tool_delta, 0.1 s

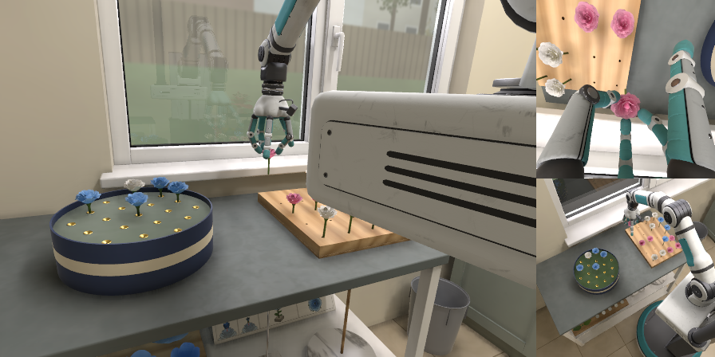R 10 164 880, -2 100 1, -92 -2 39, 38, tips 0 -27 147, 99 -32 141, 16 23 147, -15 21 147, -98 -32 141. Base. Camera 347, 1 28 96, 100 -3 0

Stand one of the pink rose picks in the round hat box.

R541521493500500501485t500505498i504499496m497496498r502497499l500500500
